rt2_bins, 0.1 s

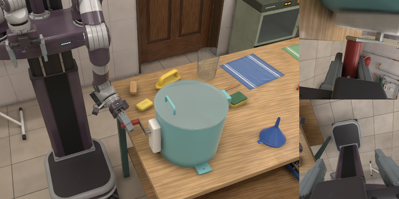R 284 -73 1246, 0 0 -100, 0 -100 0, 94. L 442 231 926, 79 26 -55, 57 0 82, 27. Camera 1348 -15 1896, -71 26 -66, 36 93 -1

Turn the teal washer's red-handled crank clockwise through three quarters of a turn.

0 128 128 128 128 128 128 0 127 128 130 128 128 128 189
